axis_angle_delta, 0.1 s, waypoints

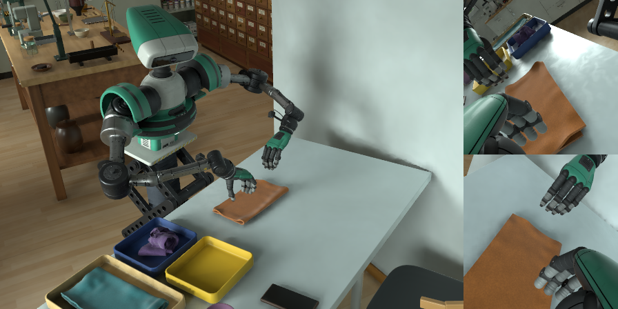R 430 -59 91, 0 6 -100, 8 99 6, 46, tips 15 16 125, 21 77 125, 4 77 125, -13 78 122, -27 80 109. L 402 205 79, -1 -14 -99, 10 98 -15, 47, tips 15 -16 124, 21 -78 125, 4 -77 125, -13 -78 122, -27 -80 109. Base. Camera 1377 -1274 1075, -55 69 -47, 80 60 -6

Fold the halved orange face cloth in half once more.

right position: 0.5 1.3 0.4; rotation: -1.00 -0.03 0.03 1.5; gripper: 4.7; thumb: 0.0 0.1 0.0; index: 0.0 0.1 0.0; middle: 0.0 0.0 0.0; ring: 0.0 -0.2 0.0; little: 0.0 0.1 0.0
left position: -0.1 -0.1 -0.1; rotation: 0.93 -0.36 0.02 0.5; gripper: 4.6; thumb: 0.0 -0.1 0.0; index: 0.0 0.0 0.0; middle: 0.0 0.0 0.0; ring: 0.0 0.0 0.0; little: 0.0 0.0 0.0
base: 0.0 0.0 0.0
